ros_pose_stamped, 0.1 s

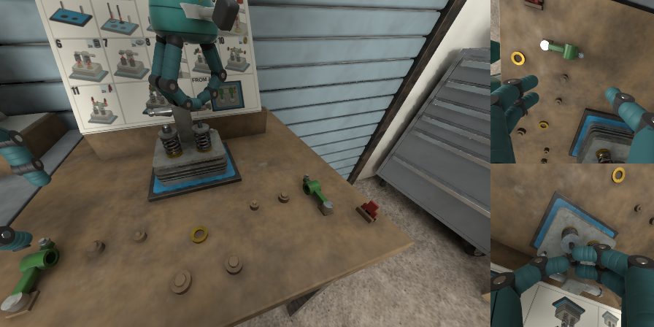R 475 -28 149, -2 7 -100, -57 82 7, 4, tips 0 -12 129, 12 8 130, -12 10 131. L 365 177 104, -2 -1 -100, 98 21 -2, 81, tips 0 50 146, 12 -48 146, -12 -49 146. Base. Head -17 40. Camera 190 -25 251, 73 -23 -64, -29 -96 0
right_pose: {position: {x: 0.4751, y: -0.0276, z: 0.1486}, orientation: {x: -0.299, y: 0.953, z: 0.039, w: 0.003}}
right_gripper: {position: 0.0043}
right_thumb: {thumb_x: 0.0000, thumb_y: -0.0125, thumb_z: 0.1289}
right_index: {index_x: 0.0115, index_y: 0.0079, index_z: 0.1301}
right_middle: {middle_x: -0.0115, middle_y: 0.0100, middle_z: 0.1307}
left_pose: {position: {x: 0.3650, y: 0.1775, z: 0.1045}, orientation: {x: -0.629, y: -0.777, z: 0.009, w: 0.003}}
left_gripper: {position: 0.0814}
left_thumb: {thumb_x: 0.0000, thumb_y: 0.0498, thumb_z: 0.1457}
left_index: {index_x: 0.0115, index_y: -0.0483, index_z: 0.1463}
left_middle: {middle_x: -0.0115, middle_y: -0.0491, middle_z: 0.1464}
base: {forward: 0.0000, left: 0.0000, turn_left: 0.000}
head: {pan: -0.298, tilt: 0.696}

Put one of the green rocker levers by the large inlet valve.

right_pose: {position: {x: 0.4747, y: -0.0278, z: 0.1485}, orientation: {x: -0.299, y: 0.953, z: 0.038, w: 0.004}}
right_gripper: {position: 0.0000}
right_thumb: {thumb_x: 0.0000, thumb_y: -0.0090, thumb_z: 0.1274}
right_index: {index_x: 0.0115, index_y: 0.0068, index_z: 0.1298}
right_middle: {middle_x: -0.0115, middle_y: 0.0040, middle_z: 0.1268}
left_pose: {position: {x: 0.3488, y: 0.1993, z: 0.0875}, orientation: {x: -0.675, y: -0.737, z: 0.003, w: 0.001}}
left_gripper: {position: 0.0813}
left_thumb: {thumb_x: 0.0000, thumb_y: 0.0498, thumb_z: 0.1461}
left_index: {index_x: 0.0115, index_y: -0.0487, index_z: 0.1463}
left_middle: {middle_x: -0.0115, middle_y: -0.0487, middle_z: 0.1461}
base: {forward: 0.0001, left: 0.0000, turn_left: 0.000}
head: {pan: -0.296, tilt: 0.696}
